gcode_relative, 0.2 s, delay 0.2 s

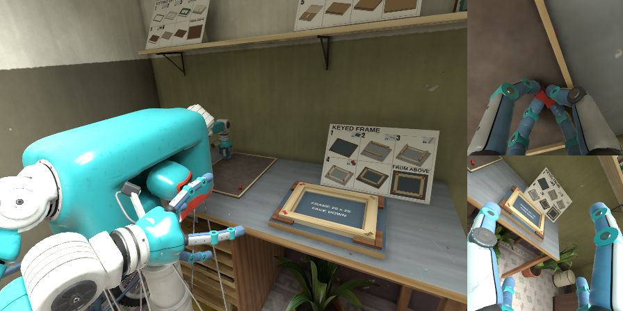R 329 -109 356, 19 95 -24, 98 -17 7, 126, tips 0 -73 123, 72 0 123, 0 72 123, -72 0 123. L -231 789 20, 1 1 -100, -93 -37 -1, 7, tips 0 11 124, 18 0 124, 0 -10 124, -18 0 124. Base. Camera 569 -379 620, -50 78 -39, 86 51 -8

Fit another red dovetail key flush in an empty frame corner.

T2 G91 G1 X-0.3 Y-0.4 Z28.3 A0.0 B0.0 C0.0 S0.0
T2 M100 (thumb) 0.0 -8.2 -4.3
T2 M100 (index) -11.5 0.0 -5.3
T2 M100 (middle) 0.0 8.8 -6.2
T2 M100 (ring) 11.5 0.0 -5.3
